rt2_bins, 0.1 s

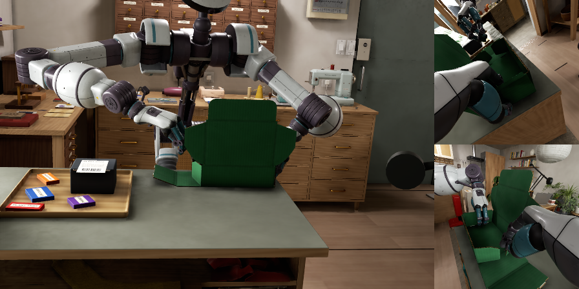R 670 -184 963, -4 53 -85, 83 49 27, 0, tips 21 68 147, 32 64 153, 6 62 153. L 747 96 886, 0 -1 -100, 20 98 -1, 12, tips 22 -47 150, 30 -79 153, 6 -80 153. Base. Camera 2173 -510 1361, -93 27 -24, 27 96 6

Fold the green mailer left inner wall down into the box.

0 128 129 125 135 134 117 254 128 127 129 128 129 129 128 128 128 128 128 128 128 128 128 255 128 132 130 128 126 129 128 128 129 128 128 128
